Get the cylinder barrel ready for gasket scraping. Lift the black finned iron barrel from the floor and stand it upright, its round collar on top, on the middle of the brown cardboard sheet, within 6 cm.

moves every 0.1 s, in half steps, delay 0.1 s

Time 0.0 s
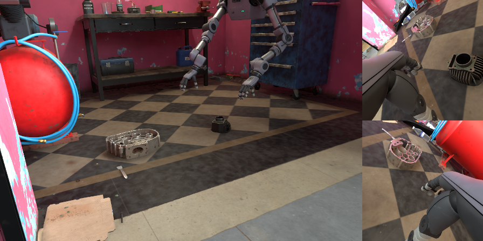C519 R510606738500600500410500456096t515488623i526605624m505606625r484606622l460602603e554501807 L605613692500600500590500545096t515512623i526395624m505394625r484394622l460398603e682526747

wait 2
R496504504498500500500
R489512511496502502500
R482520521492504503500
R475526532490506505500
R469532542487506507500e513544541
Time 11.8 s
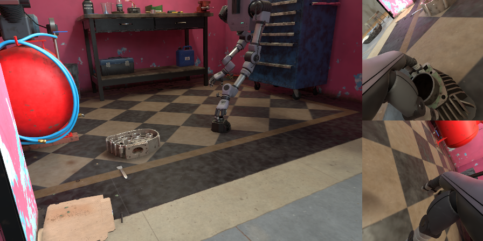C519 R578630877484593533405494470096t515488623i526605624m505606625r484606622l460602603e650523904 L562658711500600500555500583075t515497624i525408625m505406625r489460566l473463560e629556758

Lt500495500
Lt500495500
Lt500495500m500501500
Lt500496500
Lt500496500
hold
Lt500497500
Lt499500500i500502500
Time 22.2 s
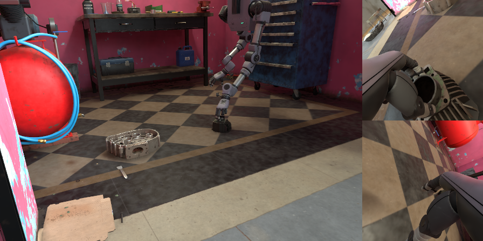C519 R578630877484593533405494470096t515488623i526605624m505606625r484606622l460602603e650523904 L563657711500600500553499585055t514489625i524420626m505419626r488457556l472460551e629556759

L491482491
L491482493
hold
L494486496
hold
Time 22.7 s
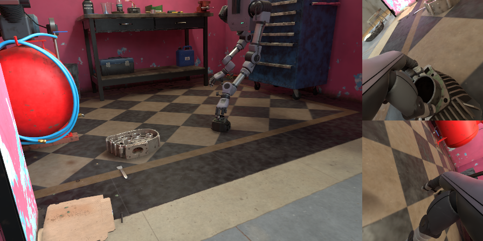C519 R578630877484593533405494470096t515488623i526605624m505606625r484606622l460602603e650523904 L563655711500600501553499585054t514489625i524420626m505419626r488457556l472460551e630556760

hold
hold
L497488492
L499484490498498500500
L503478484
L508460481500496500500
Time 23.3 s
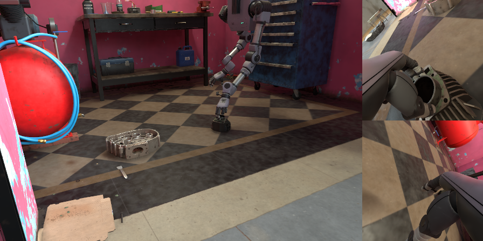C519 R578630877484593533405494470096t515488623i526605624m505606625r484606622l460602603e650523904 L563655710500600500552500585054t514489625i523420626m505419626r488457556l472460551e631556761

L512456477500496500500
L518462473498496500500
L530488472500494498500t503476491i499516496m500516496
L534490473500492498500t501489497i499511498m500511499
L528486478t498521509i501492503m500492505r500503511l501503509
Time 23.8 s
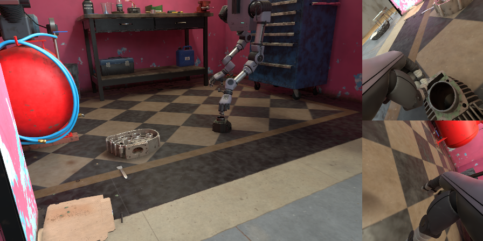C519 R578631876484593533405494470096t515488623i526605624m505606625r484606622l460602603e650523904 L567647704500600500548500588000t517450615i522442622m505444620r488457556l472460551e637557763

L515490489500496500500t498519509i500494503m500491506
Lt498513507i500498502m500495504
L498500500t499500502i500502501
Lt500495500i500504500m500505500
R500500500 L500500500t500495500i500504500m500505500
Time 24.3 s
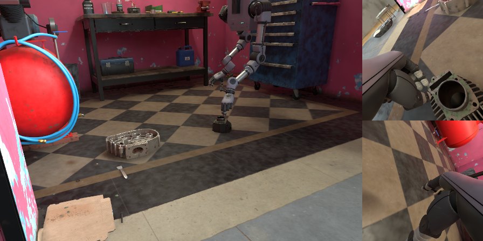C519 R578630877484593533405494470096t515488623i526605624m505606625r484606622l460602603e650523904 L570645701500600500546500589011t515465624i522439625m505439625r489460566l473463560e640557762

Lt500496500i500505500m500505500
Lt500497500i500504500m500505500
Lt500497500i500505500m500505500
Lt500497500i500505500m500505500
Lt500497500i500505500 B502498503
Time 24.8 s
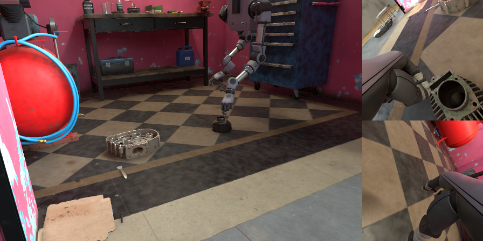C519 R578631877484593533405494470096t515488623i526605624m505606625r484606622l460602603e650523904 L570645701500600500546500589000t515459624i521445625m505447625r489460566l473463560e640557762

Lt501490496i500506498m500506497r500499499l500499499 B505495508
Lt503476489i499513494m500512493r500500497l500500498 B509492514
Lt503474488i499513494m500512493l500500497 B513489520
Lt502484494i499509497m500507497r500500497 B517485526
Lt501494498i500504499m500502500r500500497l500500498 B521482531
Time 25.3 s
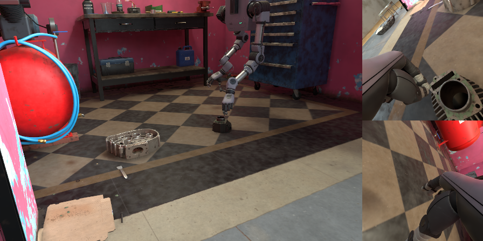C519 R570631876483593532406494466096t515488623i526605624m505606625r484606622l460602603e642523906 L571645700500600500542500591000t515455623i521448625m505452624r489460564l473463557e638557763

Lt500500499i500501500m500499501r500500497l500500498 B524479536
Lt500499499r500500497l500500498 B528477541
Li500502499r500499498l500499498 B531474546
B535471551
Lr500499500 B538469556
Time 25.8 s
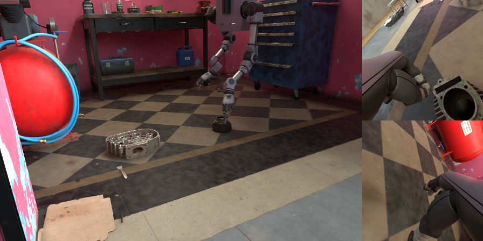C519 R544631870478593529412494453096t515488623i526605624m505606625r484606622l460602603e613523910 L570645697500600500528500596000t515457623i521447626m505450625r489460560l473462554e628557769

B541467560
Ll500500501 B543465564
Lr500500501 B546462568
B549461571
Lm500501499 B551460574
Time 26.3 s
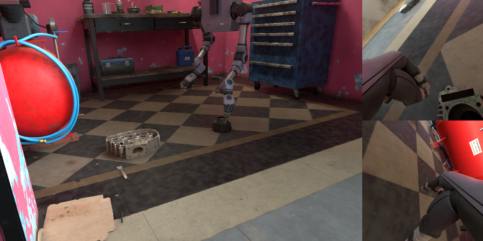C519 R505630854472593524425494434096t515488623i526605624m505606625r484606622l460602603e564523909 L570645691500600500506500600000t515457623i521447625m505450625r488459560l473462555e611557775

B554458579
B556456582
Lm500501500 B556455582
B558454585
B559454586
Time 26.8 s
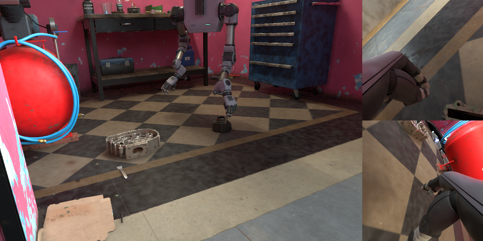C519 R463630821466593515448494415096t515488623i526605624m505606625r484606622l460602603e505523892 L572645684500600500476500597000t515457623i521447625m505450625r488459561l473462555e588557776

B561453587
B561453588
B562452590
B562452590
B562452588
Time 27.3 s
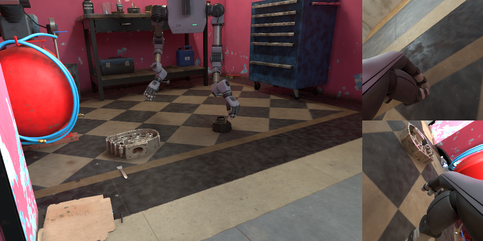C519 R427630767463593502481494402096t515488623i526605624m505606625r484606622l460602603e438523843 L578645677500600500444500583000t515457623i521447625m505450625r488459561l473462555e558557768

B560453587
B559454586
B559455585
Li500503499 B558456583
B557456583
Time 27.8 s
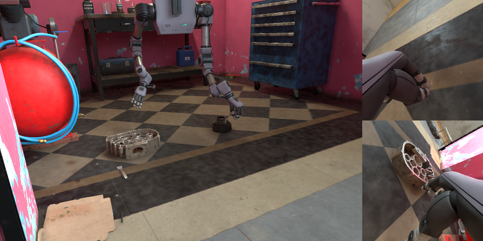C519 R414630718464593492509494401096t515488623i526605624m505606625r484606622l460602603e406523799 L584645673500600500423500564000t515457623i521447625m505450625r488459561l473462555e542557756

B554457579
B552458577
B551459575
B548461571
B546462568
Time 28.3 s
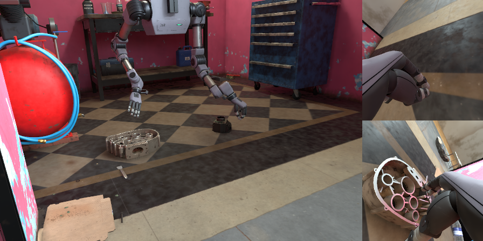C519 R415630666468593482536494407096t515488623i526605624m505606625r484606622l460602603e385523741 L590645671500600500408500540000t515457623i521447625m505450625r488459561l473462555e527557739

B544465564
B540468558
B536470553
B533472550
B529475545
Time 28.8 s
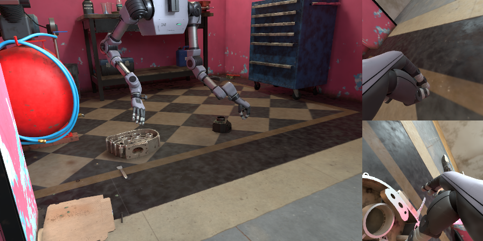C519 R426630627473593475556494417096t515488623i526605624m505606625r484606622l460602603e380523693 L597645670500600500402500519000t515457623i521447625m505450625r488459561l473462555e519557722

B526478540
B523480534
B519483528
B515487522
B512490518
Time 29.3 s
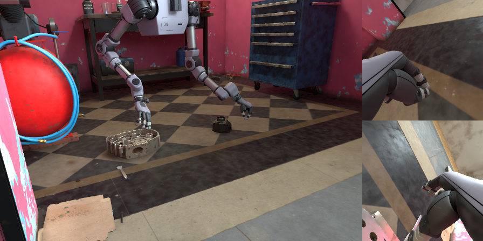C519 R437630605476593472566494425096t515488623i526605624m505606625r484606622l460602603e383523660 L600645670500600500400500505000t515457623i521447625m505450625r488459561l473462555e516557710

B508493512
B504496507
hold
hold
hold
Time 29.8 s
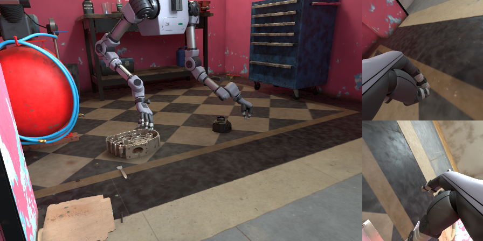C519 R439630602477593471568494427096t515488623i526605624m505606625r484606622l460602603e384523655 L601645671500600500400500503000t515457623i521447625m505450625r488459561l473462555e515557708

hold
hold
hold
L498500500500498500500t500502500i500498500m500496500
L496500504500496500500t499517502i501484502m500482502r500501503l500500502
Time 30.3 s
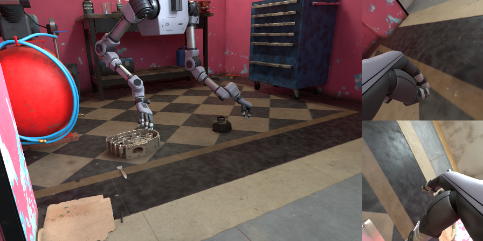C519 R439630602477593471568494427096t515488623i526605624m505606625r484606622l460602603e384523655 L601645671500600500400500503000t515457623i521447625m505450625r488459561l473462555e515557708

L491500507500492500500t500530502i502474501m500472502r500501505l500501504
L487500509500490500500t500533500i503473500m500472500r500501505l500501504
L481502511500486500500t501522499i502481499m500480499
L475504514500482498500i501489499m500488499
L470504518502478498500
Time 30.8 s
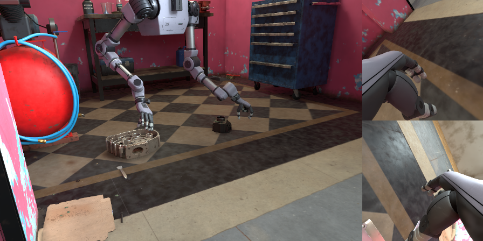C519 R439630602477593471568494427096t515488623i526605624m505606625r484606622l460602603e384523655 L597645674501600500400501491062t515492624i524415626m505415626r489460566l473463559e512557709

L468502520502474500500
L466502521500472500500
L464502521500470498500
L460504525502468498500
L458504527502464498500
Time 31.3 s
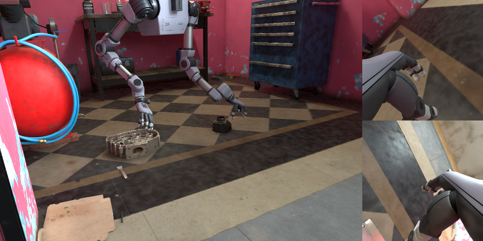C519 R439630602477593471568494427096t515488623i526605624m505606625r484606622l460602603e384523655 L589646679502600501405502469066t515494624i524413626m505413626r489460566l473463559e507557709

L458504527502464498500
L456502527502464500500
L456502529502464500500
L456504529500462498500
L456506527500464498500
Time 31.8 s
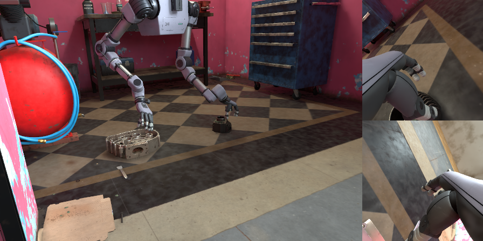C519 R439630602477593471568494427096t515488623i526605624m505606625r484606622l460602603e384523655 L577647686502600502420503440066t515494624i524413626m505413626r489460566l473463559e500556709

L460504525502466500500
L462502525502466500500
L462502523502468500500
L464502521502472500500
L468502522502474500500
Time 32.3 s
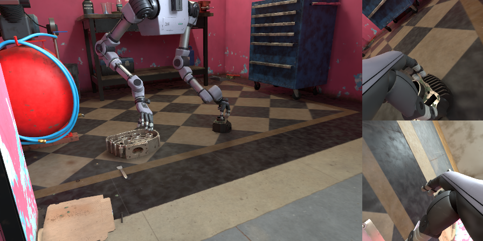C519 R439630602477593471568494427096t515488623i526605624m505606625r484606622l460602603e384523655 L567647693502600504442504418066t515494624i524413626m505413626r489460566l473463559e495555708

L472502518500476500500
L477500516500480498500
L481500513500484500500
L483502509502486500500
L490502505502490500500
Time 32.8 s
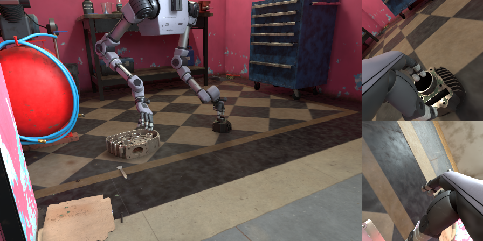C519 R439630602477593471568494427096t515488623i526605624m505606625r484606622l460602603e384523655 L560648698502600505460505409066t515494624i524413626m505413626r489460566l473463559e493555708

L494500504500494500500
hold
hold
hold
hold
hold
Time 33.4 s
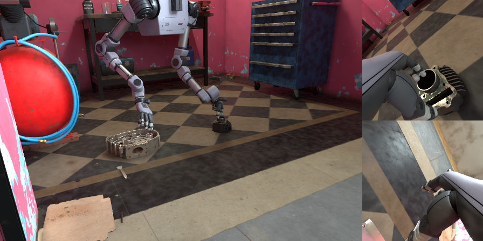C519 R439630602477593471568494427096t515488623i526605624m505606625r484606622l460602603e384523655 L559648698502600505462505408066t515494624i524413626m505413626r489460566l473463559e492554708

L500502500
L500506500
L500510500
L500512500
L500512500
L500512498
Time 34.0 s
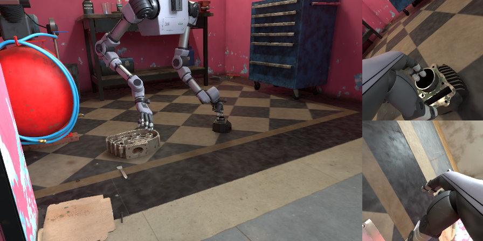C519 R439630602477593471568494427096t515488623i526605624m505606625r484606622l460602603e384523655 L559650698502600505462505408066t515494624i524413626m505413626r489460566l473463559e494555708

L500512498
L500512500
L500510500
L500512502
L500512500
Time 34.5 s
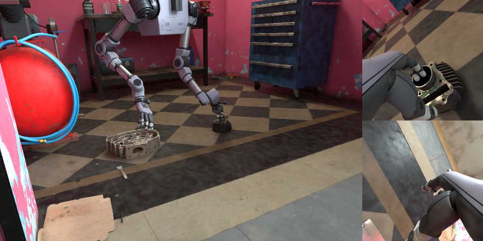C519 R439630602477593471568494427096t515488623i526605624m505606625r484606622l460602603e384523655 L559653698502600505462505408066t515494624i524413626m505413626r489460566l473463559e496555707

L498512500
L500512498
L500512500
L500510500
L500510500
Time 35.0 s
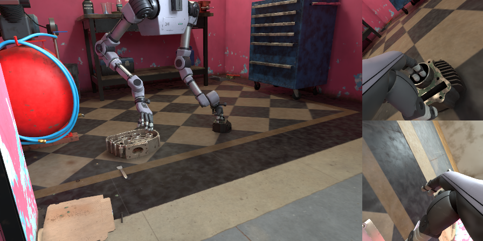C519 R439630602477593471568494427096t515488623i526605624m505606625r484606622l460602603e384523655 L559656698502600505462505408066t515494624i524413626m505413626r489460566l473463559e498556706

L500512498
L500512498
L500512498
L500512500
L500512500
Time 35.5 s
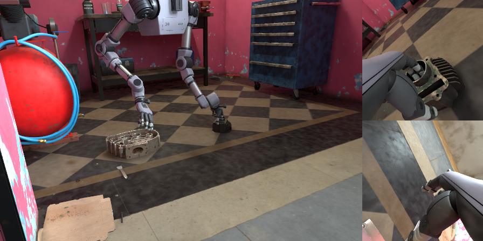C519 R439630602477593471568494427096t515488623i526605624m505606625r484606622l460602603e384523655 L559659698502600505462505408066t515494624i524413626m505413626r489460566l473463559e500556705

L500510500
L500510500
L500512498
L500512498
L500510500
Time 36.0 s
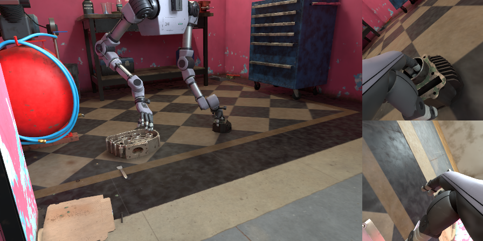C519 R439630602477593471568494427096t515488623i526605624m505606625r484606622l460602603e384523655 L559662698502600505462505408066t515494624i524413626m505413626r489460566l473463559e503556703

L500506500
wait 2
Lt500498500i500499500m500501500
Lt500495500i500503500m500504500
Lt500494500m500505500
Lt500495500m500505499
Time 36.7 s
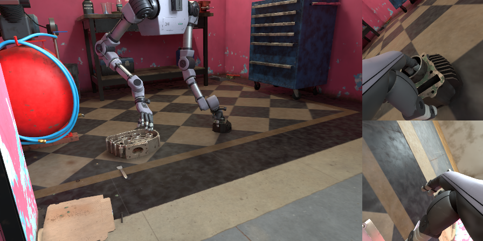C519 R439630602477593471568494427096t515488623i526605624m505606625r484606622l460602603e384523655 L559663698502600505462505408059t515490624i524415626m505416626r489460566l473463559e505556703

Lt500495500i500504500m500505500
Lt500496500i500504500m500505500
Lt500496500i500504500m500505500
Lt500496500i500505500m500505500
Li500505500m500505500
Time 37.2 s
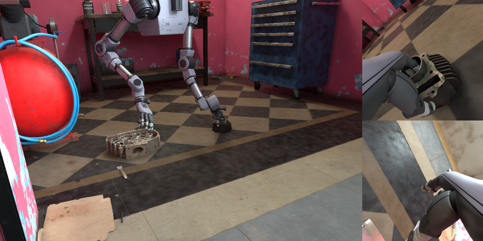C519 R439630602477593471568494427096t515488623i526605624m505606625r484606622l460602603e384523655 L559663698502600505462505408048t515484624i524420626m505423625r489460566l473463559e505556703

Lt500496500i500505500m500501500
Lt500496500i499506500m500499500
Li499506499
Lt500499500i500502500m500502500
Lt501485497i499509498m500509497r500500498l500500499
Lt502472492i499515496m500516495r500500497l500500497
Lt503464488i498519495m500518494
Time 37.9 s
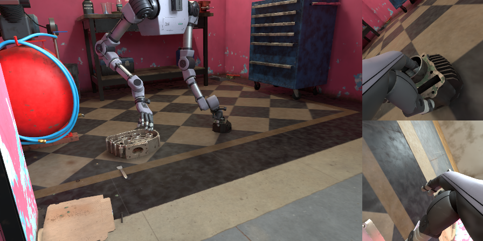C519 R439630602477593471568494427096t515488623i526605624m505606625r484606622l460602603e384523655 L559663698502600505462505408039t515479624i523427625m505425625r489460565l473463559e505556703

Lt503470490i499516496m500515495r500500497
Lt503476493i499513497m500511496r500500497l500500498
Ll500500498
Lm500512497r500500497l500500498
Ll500499498
Lr500499497l500499498
hold
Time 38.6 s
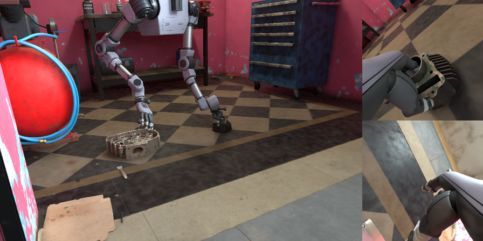C519 R439630602477593471568494427096t515488623i526605624m505606625r484606622l460602603e384523655 L559663698502600505462505408037t515478624i523427625m505426625r489460559l473462554e505556703

Lr500499498l500499498
hold
hold
Lr500498499l500499499
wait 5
Lt501488498i500504500m500503500
Lt501487501i499507501m500507502
hold
hold
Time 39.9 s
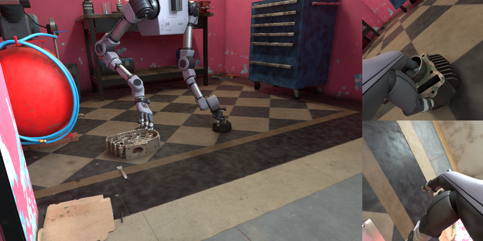C519 R439630602477593471568494427096t515488623i526605624m505606625r484606622l460602603e384523655 L559663698502600505462505408038t515479626i523426627m505425627r488457556l472460551e505556703

Lm500508499
Lt502486499m500508499
Li499507500m500508500
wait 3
L498506500
hold
Lt501480496i499516497m500514495r500503510l501502509
Lt502468491i498522494m500520492r500503508l501502507
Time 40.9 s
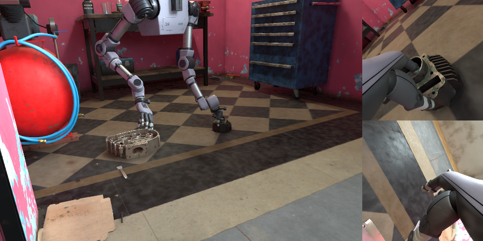C519 R439631602477593471568494427096t515488623i526605624m505606625r484606622l460602603e384523655 L559663698502600505462505408038t514479627i523427628m505426630r488458558l473461552e504556703

Lt504456485i498527492m500526489r500501504l500501503
Lt506447478i497530490m500528488r500500497l500500498
Lr500500497
Lr500500497l500500498
Lt507448478r500499497l500499498
hold
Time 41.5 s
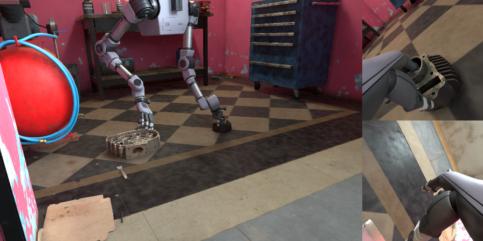C519 R439631602477593471568494427096t515488623i526605624m505606625r484606622l460602603e384523655 L559663698502600505462505407036t513479627i523429628m505428628r489460560l473462555e504556703

Lr500499498l500499498
hold
hold
L496502498t508448478r500499499l500499498
L496500498498500502500
L498496500496500502500
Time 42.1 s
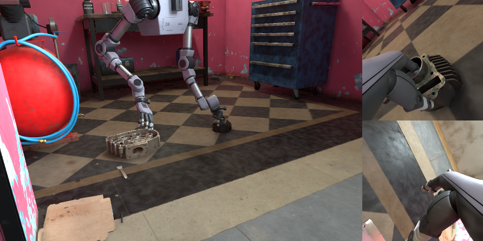C519 R439631602477593471568494427096t515488623i526605624m505606625r484606622l460602603e384523655 L559663698502600504462505407036t514479627i523429628m505428628r488458557l472460551e504556703

L498492502494502502500
L500486504494502504500
L501482508492500505500
L507478509490500505500
L507478511488500505500
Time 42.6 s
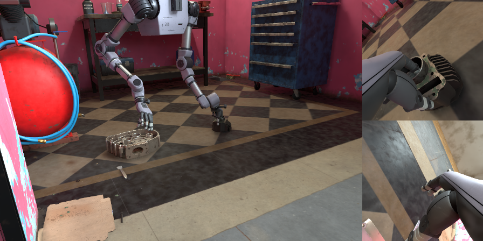C519 R439630602477593471568494427096t515488623i526605624m505606625r484606622l460602603e383523655 L559661699499600498462498408036t513480627i523429628m505428628r488457556l472460551e501556707

L507478513486498505500
L507470515486498505500
L507470515486500505500
L507474513486500505500
L509478513488500505500
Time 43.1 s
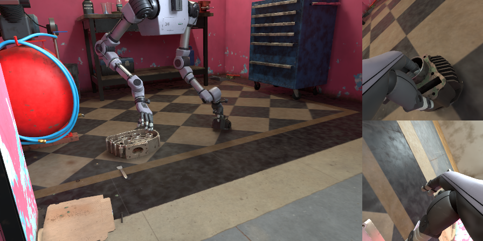C519 R439630602477593471568494427096t515488623i526605624m505606625r484606622l460602603e383523655 L560657701494599486462484409036t513479627i523429628m505428629r488457556l472460551e496555715

L509476513490500505500
L509474511490500505500
L505474510492500503500t507448478i497531489m500529487
L505474508492500501500
L506474506494500502500
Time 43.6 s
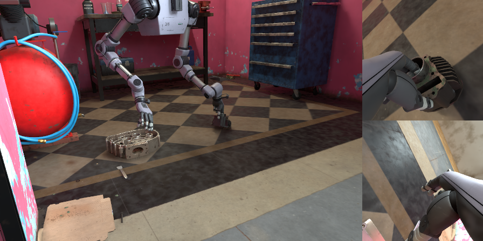C519 R439630602477593471568494427096t515488623i526605624m505606625r484606622l460602603e383523655 L561653704490596475463473411036t512478627i523428628m505427629r488457556l472460551e495555722

L508472505
L508474505500500500500
L510476505
L508480505
L506480504
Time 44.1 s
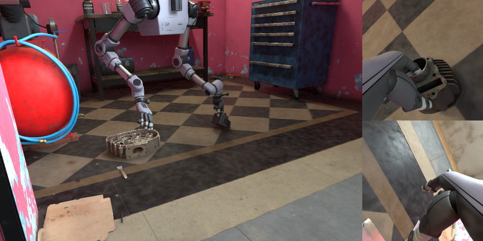C519 R439630602477593471568494427096t515488623i526605624m505606625r484606622l460602603e383523655 L561649704488595471464469412036t510478626i523428628m505426629r488457556l472460551e494554725

L506482504504500496500
L506484504506500496500
hold
hold
hold
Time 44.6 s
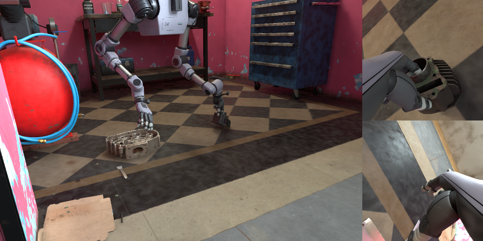C519 R439630602477593471568494427096t515488623i526605624m505606625r484606622l460602603e384523655 L561649704489596473464470412036t510478626i523428628m505426630r488457556l472460551e493554726

hold
hold
L510488505
hold
hold
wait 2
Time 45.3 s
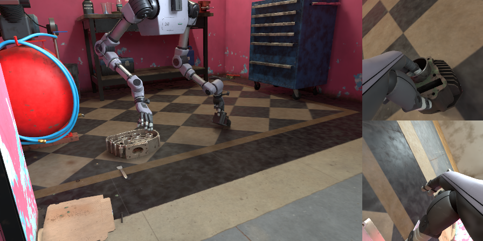C519 R439630602477593471568494427096t515488623i526605624m505606625r484606622l460602603e384523655 L562649705489596473464470412036t510478626i523428628m505426630r488457556l472460551e494554726

L504484502
L504480502
L506476502
L506474502
L506470504
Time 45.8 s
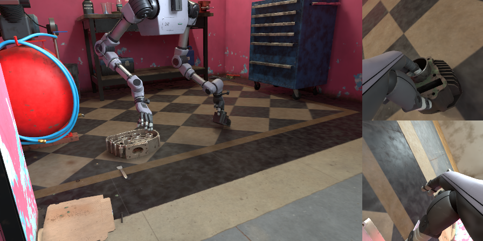C519 R439630602477593471568494427096t515488623i526605624m505606625r484606622l460602603e384523655 L562647704489596473464470412036t510478626i523428628m505426630r488457556l472460551e493554726

L504468504
L504466504
L504466504
L506468502
L506472502
